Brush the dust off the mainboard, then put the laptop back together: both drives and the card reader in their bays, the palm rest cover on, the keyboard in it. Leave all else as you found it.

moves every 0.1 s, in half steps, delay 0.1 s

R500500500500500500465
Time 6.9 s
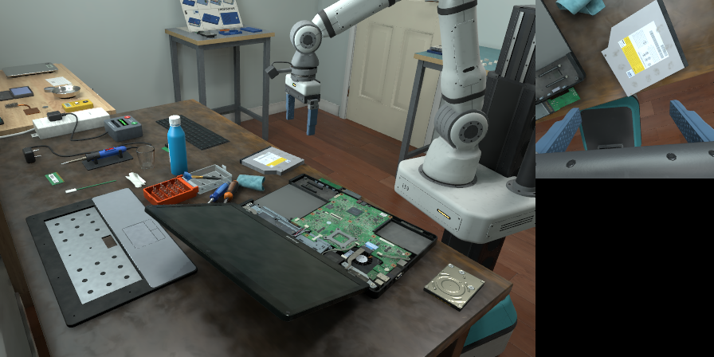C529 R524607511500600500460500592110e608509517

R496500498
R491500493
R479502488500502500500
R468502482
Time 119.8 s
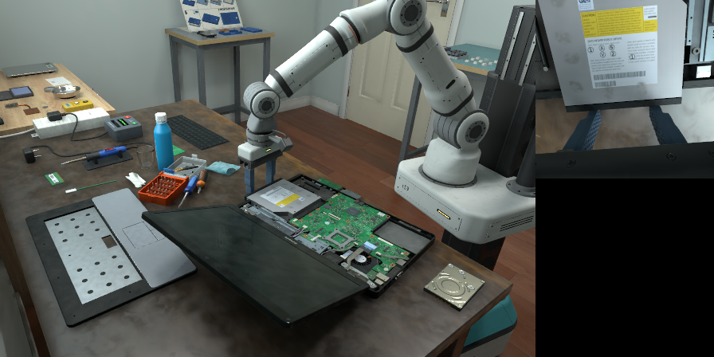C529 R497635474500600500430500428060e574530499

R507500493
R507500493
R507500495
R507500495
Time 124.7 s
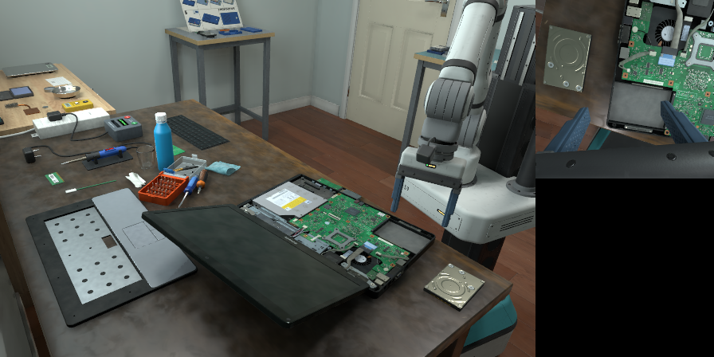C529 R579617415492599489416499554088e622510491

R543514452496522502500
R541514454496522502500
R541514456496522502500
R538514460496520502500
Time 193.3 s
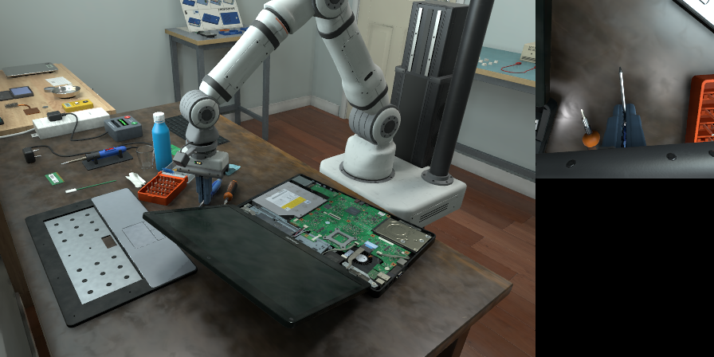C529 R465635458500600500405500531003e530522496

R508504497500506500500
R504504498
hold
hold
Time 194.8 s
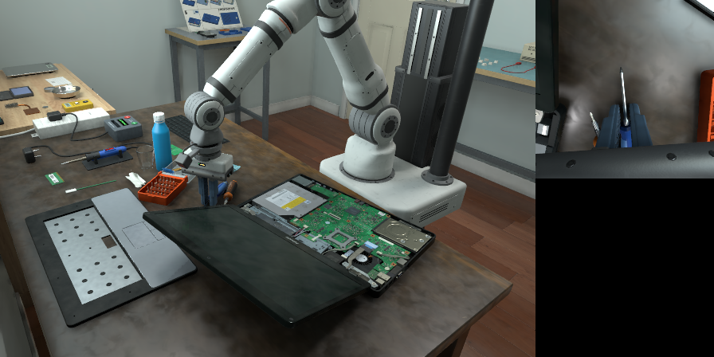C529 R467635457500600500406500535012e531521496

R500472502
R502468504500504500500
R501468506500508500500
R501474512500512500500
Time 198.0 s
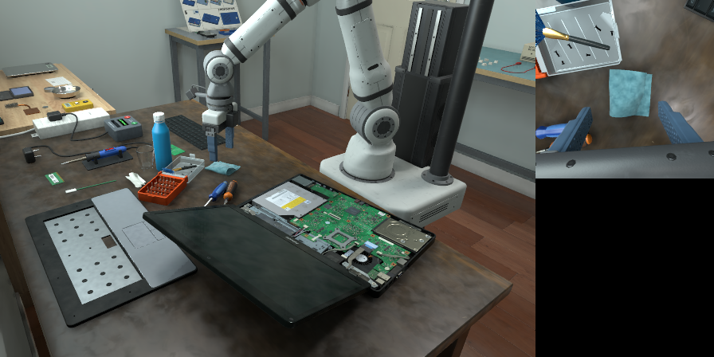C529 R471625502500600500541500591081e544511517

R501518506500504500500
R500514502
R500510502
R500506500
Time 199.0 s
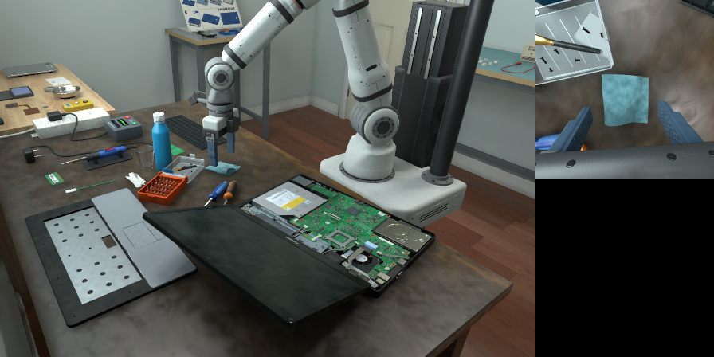C529 R471629503500600500543500590080e542512517

R505506494
R505508494
R507508493
R507506493
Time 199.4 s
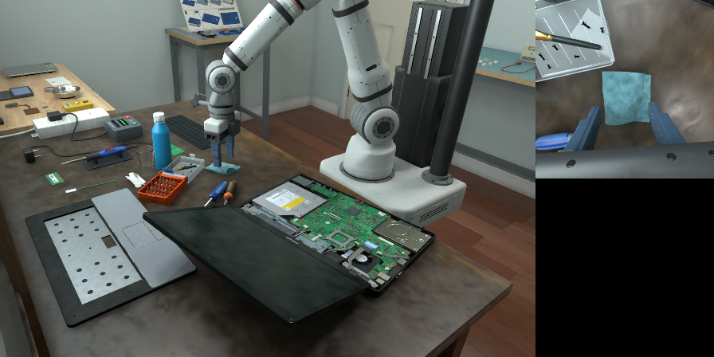C529 R472630502500600500543500591057e542512516

R505504494
R502504496
R502502496
hold
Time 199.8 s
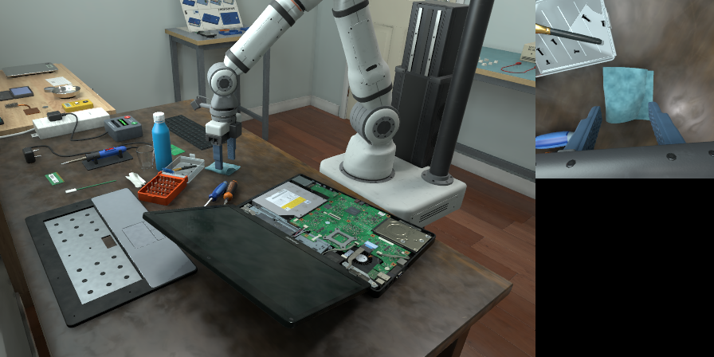C529 R473631501500600500543500591057e542512516

R502500500
hold
hold
hold
R500504500
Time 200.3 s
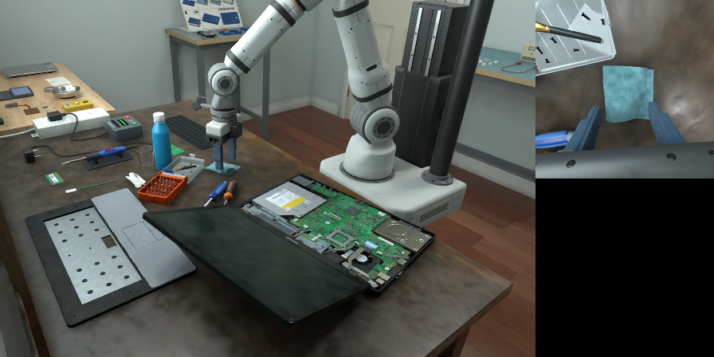C529 R473631501500600500543500590057e542512516

R500508500
R500512500
R500512500
R500512500
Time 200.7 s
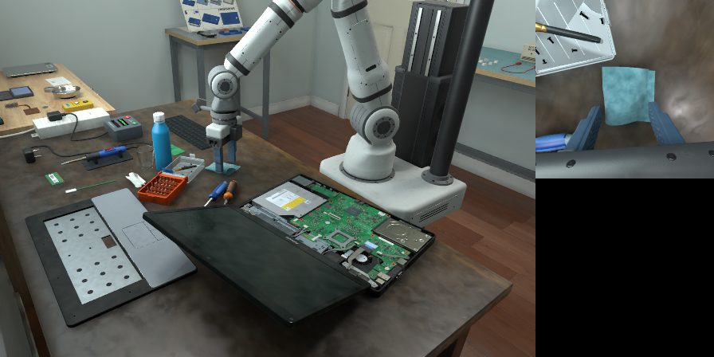C529 R473633501500600500543500590057e541513516

R498510500
R498510502502502500500
R500508502
R502506500
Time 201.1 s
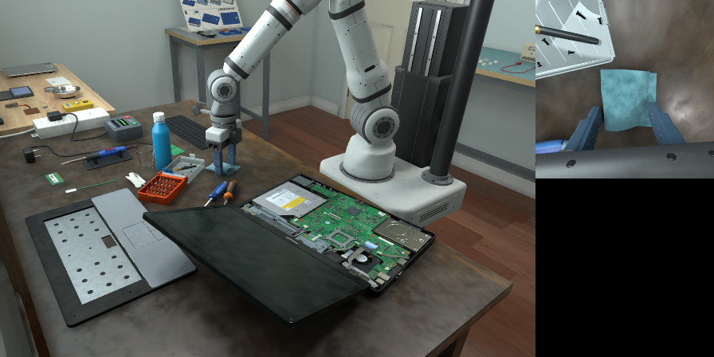C529 R473636501500600500543499590057e539513515

hold
R500502498
R498502498
R498504500
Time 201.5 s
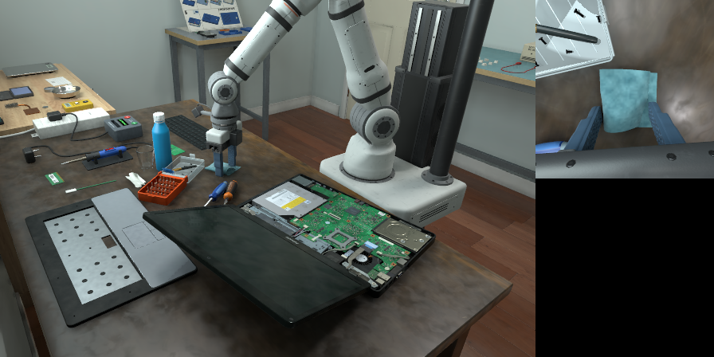C529 R473636501500600501543499590057e539513515

hold
R500500500
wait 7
R502500500
R506502497
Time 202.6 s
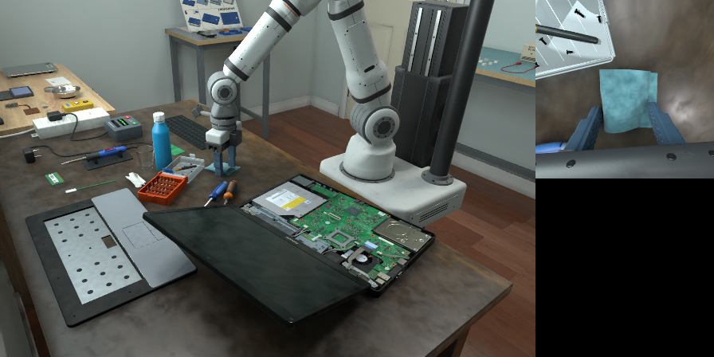C529 R473636501500600501543499590057e539513515

R509502495498498502500
R511500495
R513502495
R513502493
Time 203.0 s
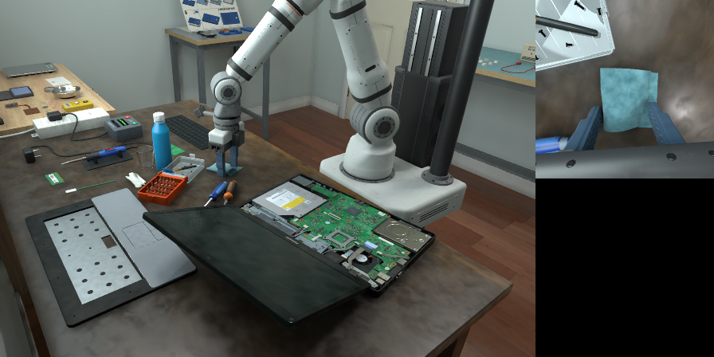C529 R475636500499600500542500591057e540513515

R513502493
R511502493
R511502495
R508502497
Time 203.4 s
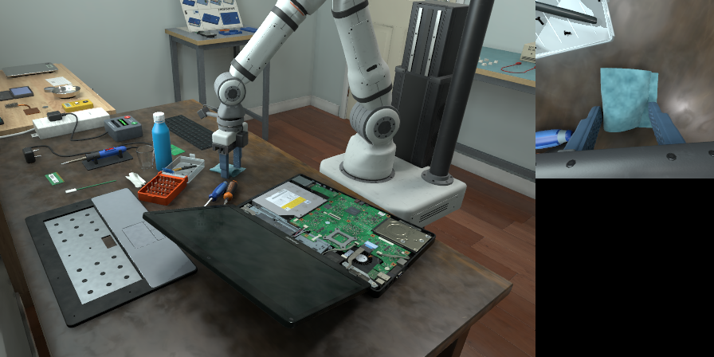C529 R478636498499600500542500591057e542512515

R506500497
hold
hold
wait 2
R502502498
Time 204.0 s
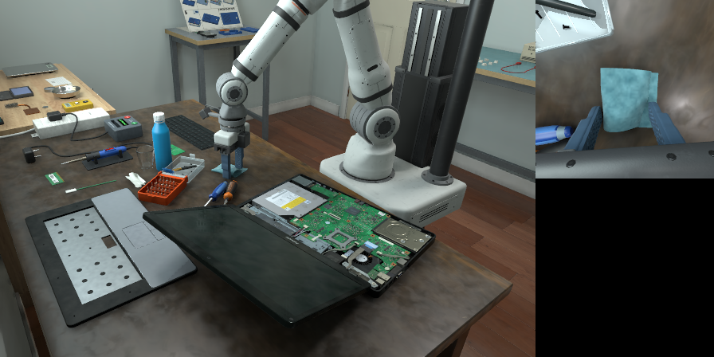C529 R478636498500600500543500591057e542512515

R506502497
R511502493
R513500491
R517500490
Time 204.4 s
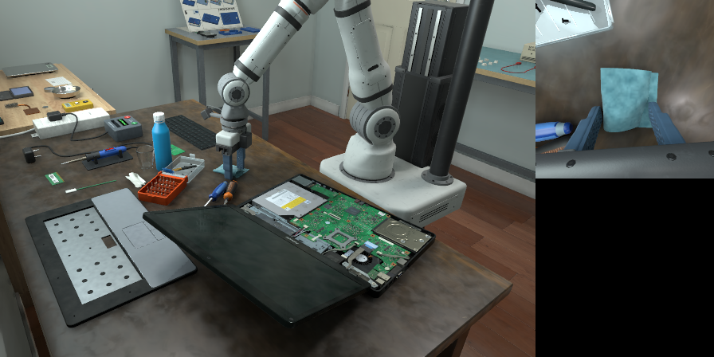C529 R480636497500600500542500591057e544512514

R519502488
R519502488
R517500488
R517500488498500498500
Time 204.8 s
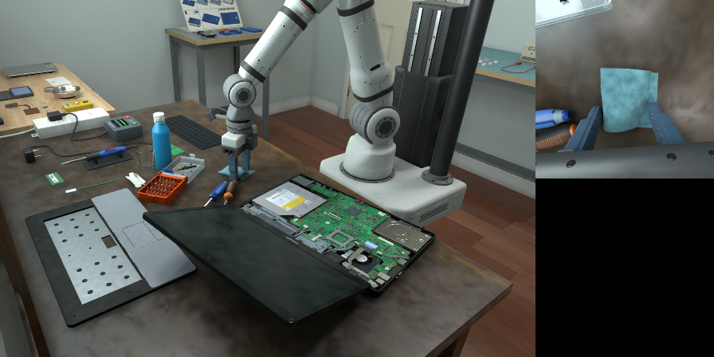C529 R484636494499600500542500591057e546511514

R519502488
R519502488
R519500488
R517500488
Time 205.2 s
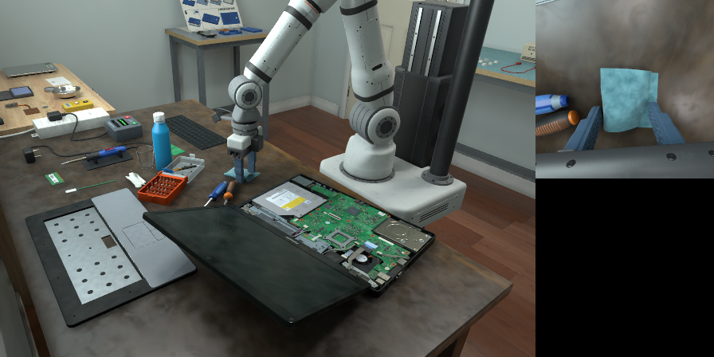C529 R488636492500600500542500591057e548510513

R517502488
R517500488
R517500488
R515502488
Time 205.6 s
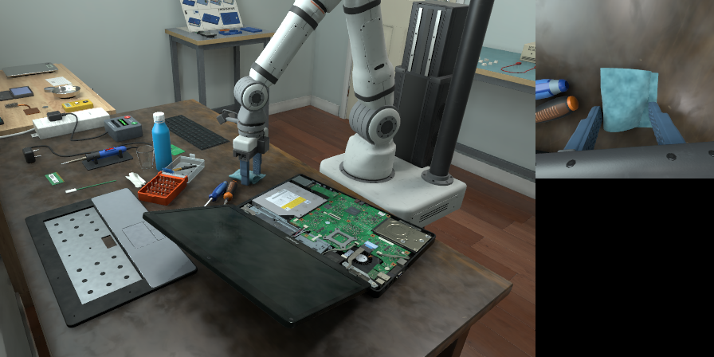C529 R492636489500600499542500591057e551510513

R513502487
R510500485
R510500485
R508500485
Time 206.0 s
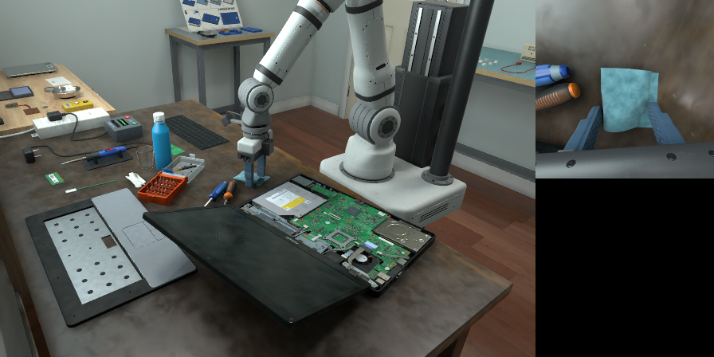C529 R495636486500600500542500591057e552509512

R508500485
R508502483
R508500485
R507500489
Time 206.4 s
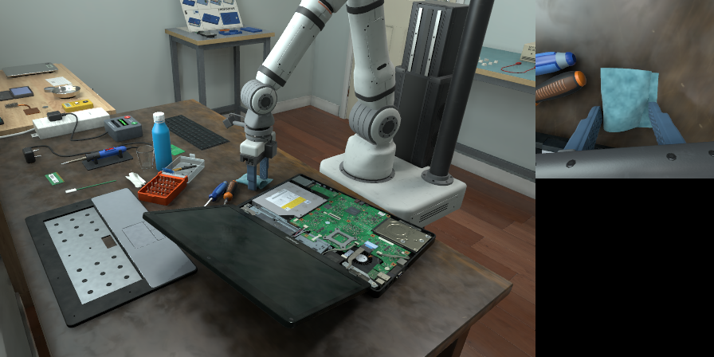C529 R496636483500600500542500591057e552509511

R505502490
hold
R502500496
hold
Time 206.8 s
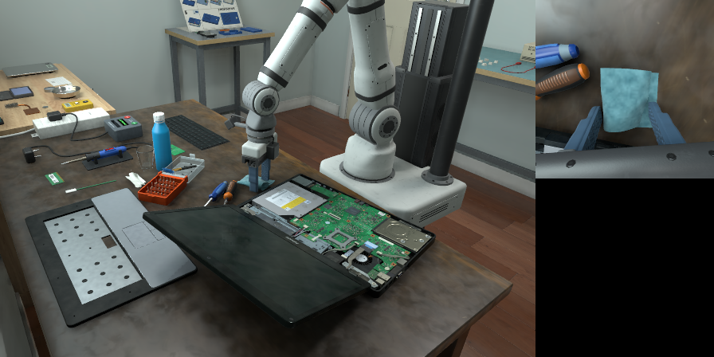C529 R497636481500600500542500591057e553509511

hold
hold
R500496500
R500490500
R498478498
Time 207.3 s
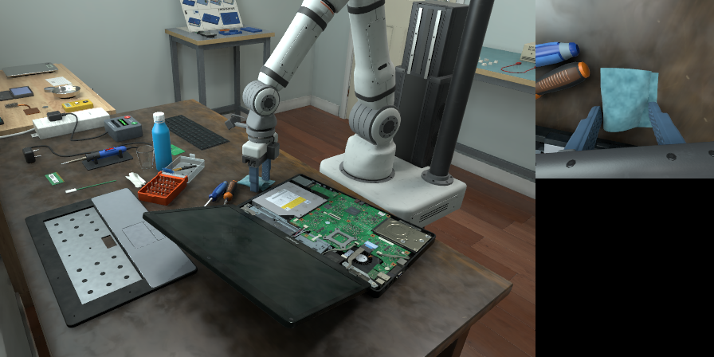C529 R497636481500600499542500591057e554509511

R498470498
R498466500502498500500
R496464502502496500500
R488468499500490500500
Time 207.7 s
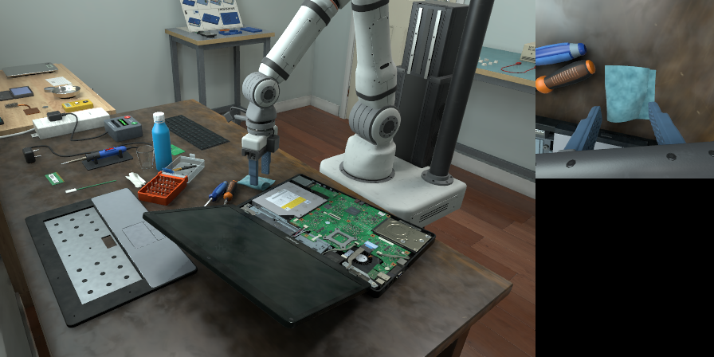C529 R497629481500600500542500591057e558508513

R482476498500484500537
R474486495500476500500
R466492494500470500500
R462494494500468500500
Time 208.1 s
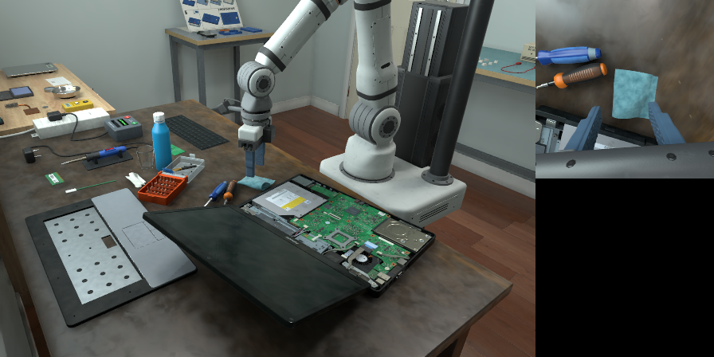C529 R492625480500600500528500596065e556508513

R462496494500468500500
R464496494500468500500
R464498496500466500500
R464498494500466500500
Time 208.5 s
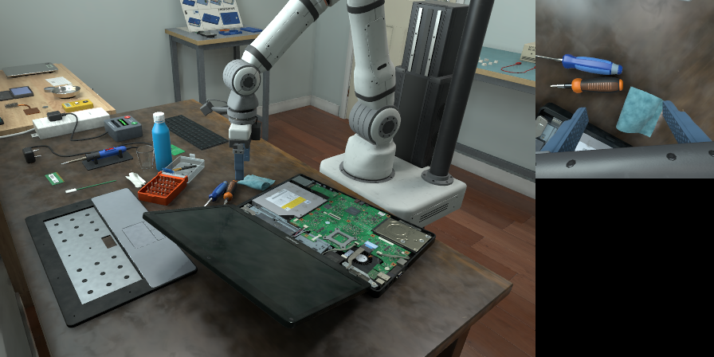C529 R484624479501600500504500600094e551510511

R464498494500466500500
R464494494500468502500
R464492496500468502500
R464494496500466500500
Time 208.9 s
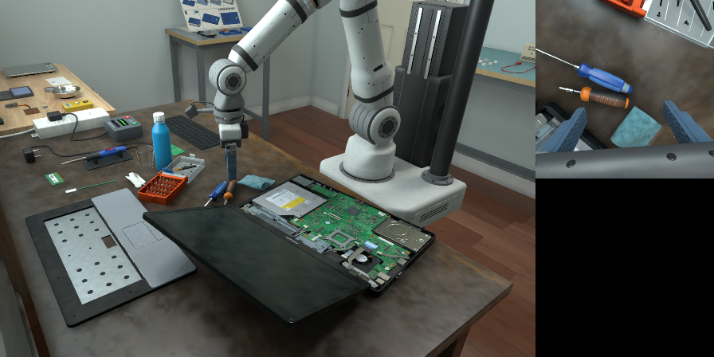C529 R476623478500600500478500598094e546512509

R464496494500466500500
R465496492500468500500
R464494494500468500500
R464496494500468500500
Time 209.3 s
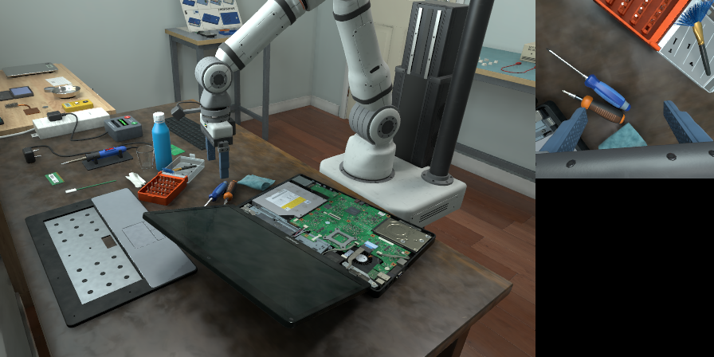C529 R469622477500600500455500589094e540514508

R464496494500466502500
R463496492500466502500
R457498491500468500500
R450502493500468500500
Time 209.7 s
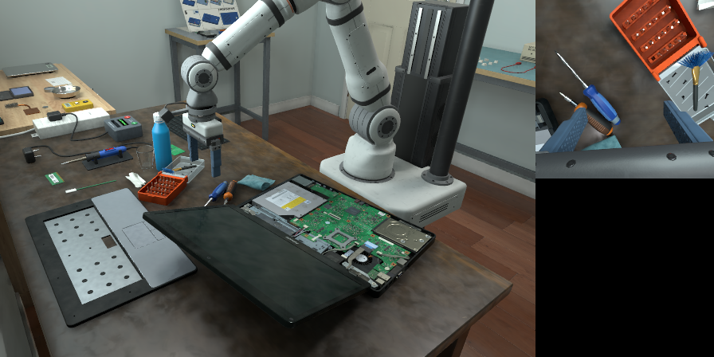C529 R460621475500600500433500575094e534517506

R447504492500468500500
R442504494500466500500
R440506496500466500500
R444506496500468500500
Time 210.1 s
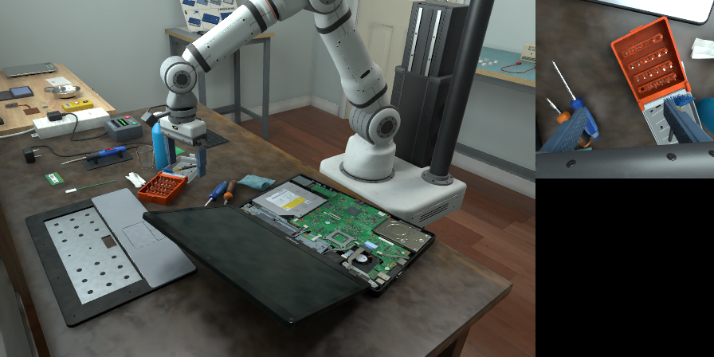C529 R448622474501600500417501556094e524523503

R448508494500472502500
R458512494500476502500
R468516495500482502500
R480518498500490500500
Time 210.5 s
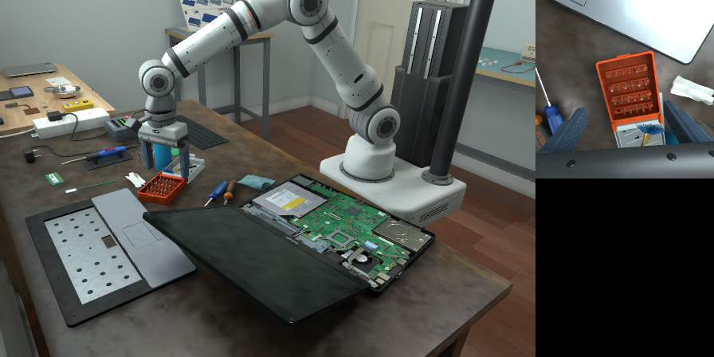C529 R438624472500600500407500538094e517528502

R490518499500494500500
R496514500
R500508500
R500504500
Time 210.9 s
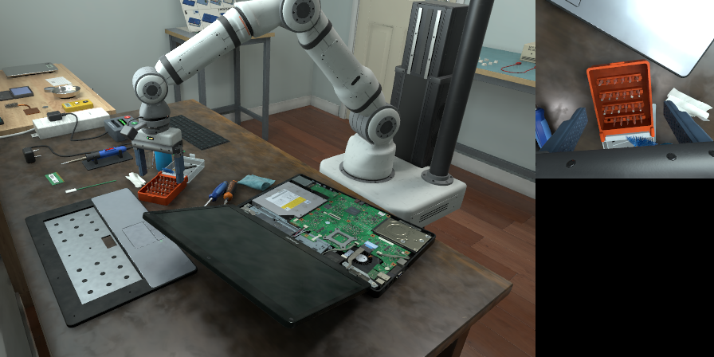C529 R436628472500600500406500534094e515530501

hold
hold
hold
R502502500
R502504500
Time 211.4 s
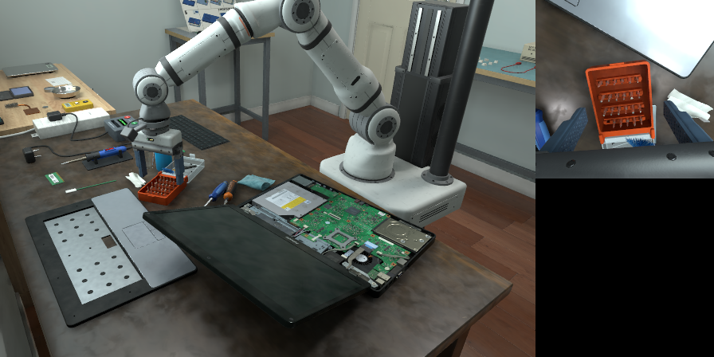C529 R436628472500600500406500534094e515530501

R502508500500498500500
R502512500
R500512500500498500500
R500510500500498500500
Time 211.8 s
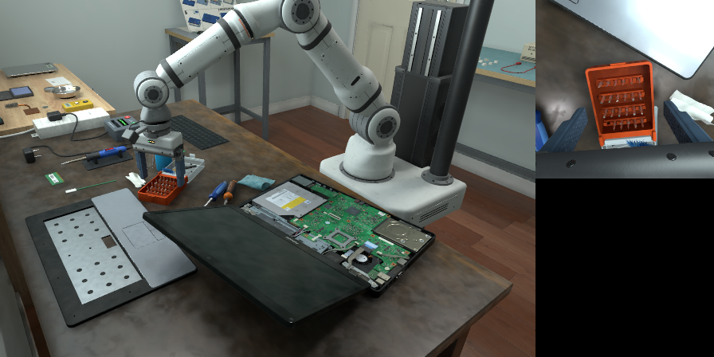C529 R436630472500600500406500533094e515531501

R500510500500498500500
R500512500
R500512500
R500510500
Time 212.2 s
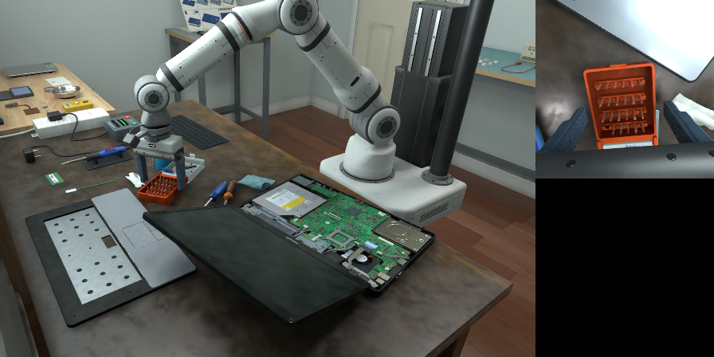C529 R436633472500600500405500532094e514532500

R500508500
hold
R500502500
hold
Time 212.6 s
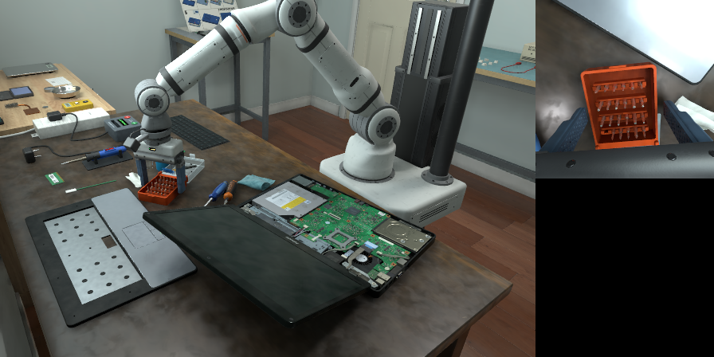C529 R436634472500600500405500532094e513532500

hold
hold
R500500500500498500496
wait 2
R500498500500500500496
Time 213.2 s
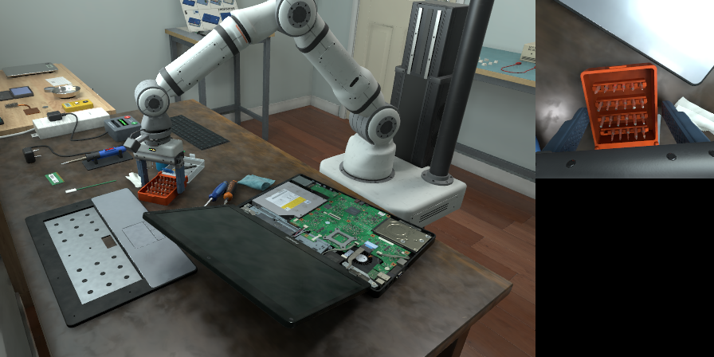C529 R436634472500600500405500531090e513532500

hold
R500500500500500502496
hold
R500500500500500500496
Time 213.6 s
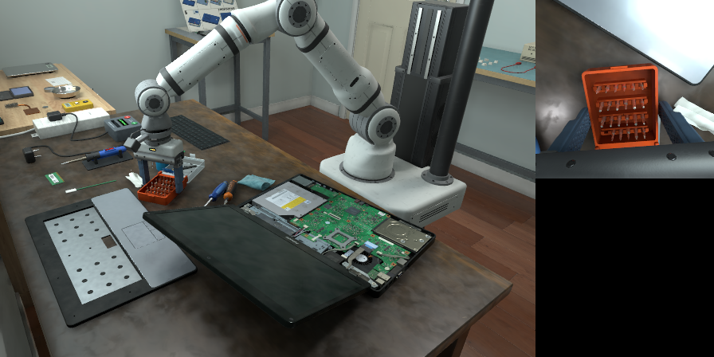C529 R436634472500600500405500531082e513532500

hold
R500500502500500500496
hold
hold
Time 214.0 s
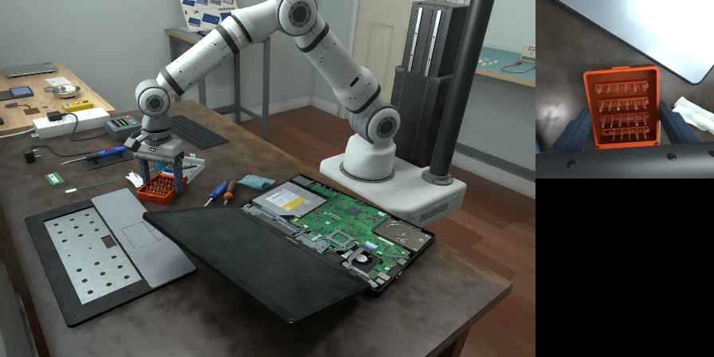C529 R436634472500600500405500531080e513532500

hold
hold
R502500500
R502498498500502500500
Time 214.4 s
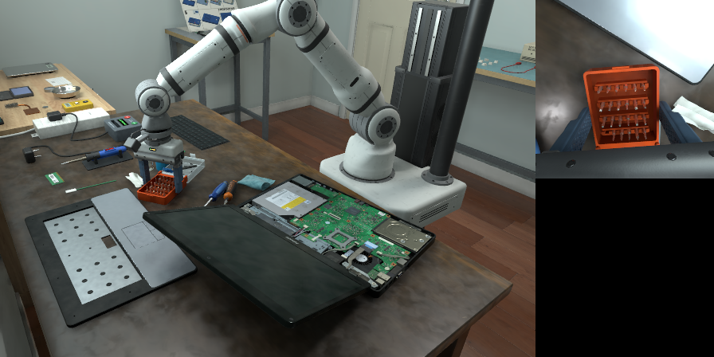C529 R436634472500600500405500531080e513532500

R504498498500506500500
R504498498500508500500
R506500499500508500500
R506500497500510498500
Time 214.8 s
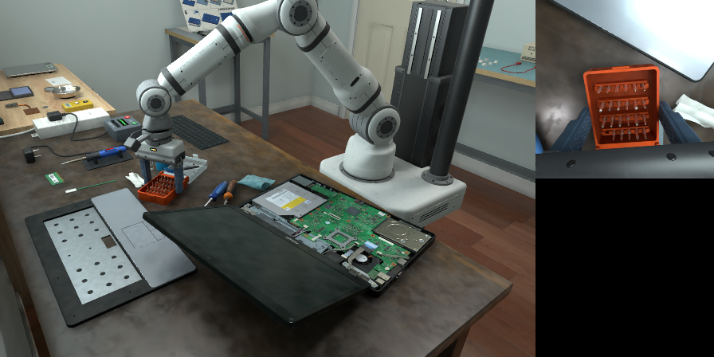C529 R437634472500600500407500536080e514531500

R508500497500512498500
R508498497500514500500
R508498497500512500500
R504498496500512500500
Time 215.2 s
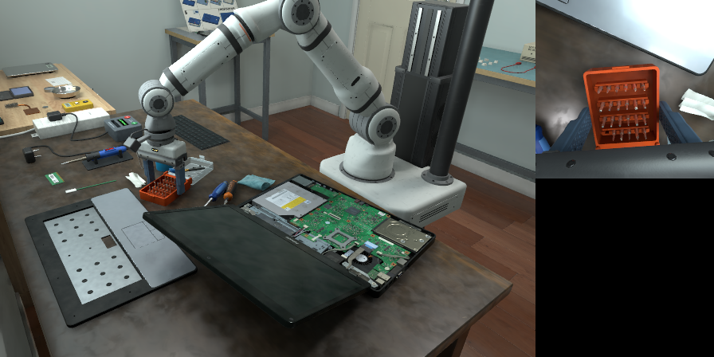C529 R439634471500600500411500545080e515531500

R504498496500512500500
R506498497500512500500
R506498497500512500500
R504498496500512500500
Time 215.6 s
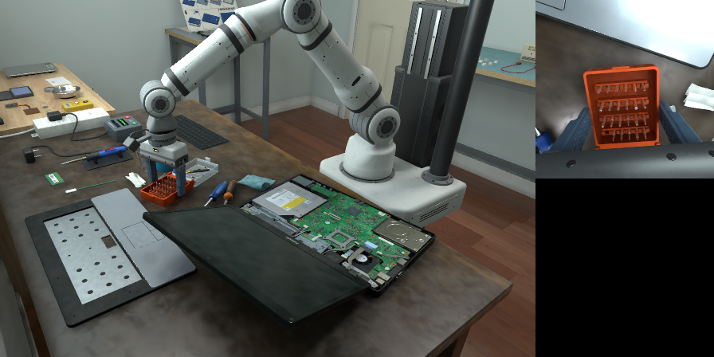C529 R440634470500600500415500553080e516530500

R502498496500512500500
R502498496500514500500
R502498498500514500500
R504498498500512500500
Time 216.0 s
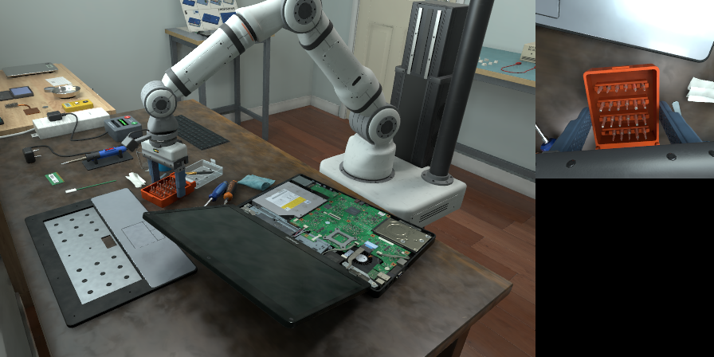C529 R440634470500600500421500561080e516530499

R504498496500512500500
R504498496500512500500
R504498496500512500500
R504498496500512500500
